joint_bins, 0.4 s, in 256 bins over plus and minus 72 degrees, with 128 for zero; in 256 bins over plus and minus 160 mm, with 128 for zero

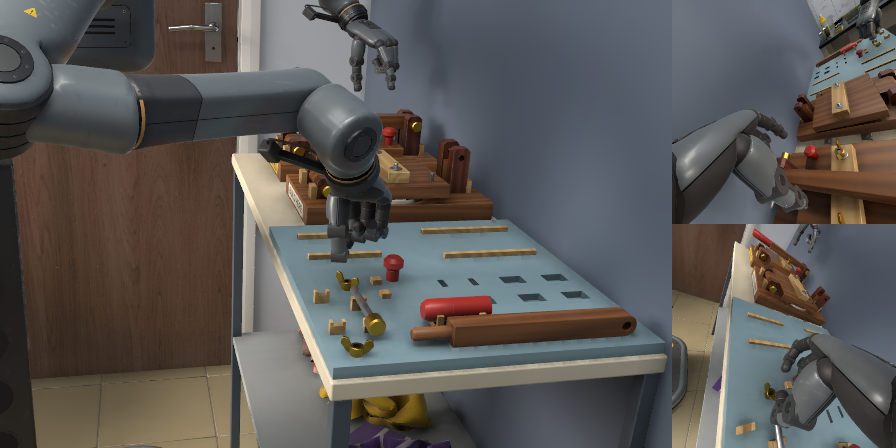R joints -42 51 13 137 70 -56 -33, 331 -332 863, 0 1 -100, 72 69 1, 15, tips 17 25 108, 26 68 109, 6 44 75, -13 40 67. L joints 55 65 -52 80 120 -55 -56, 652 234 979, 8 -19 -98, -38 90 -21, 56, tips 17 3 124, 28 -95 125, 6 -44 75, -13 -41 66. Torso joints 692. Base. Camera -91 -1167 1246, 41 85 -34, 91 -41 6

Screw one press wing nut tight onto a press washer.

128 128 125 126 125 130 125 39 128 128 128 128 128 128 128 128 128 128 128 128 128 128 128 128 128 128 128 148 128 128 128 128 128 128 128 128 128 128 128 128 128 128 128 128
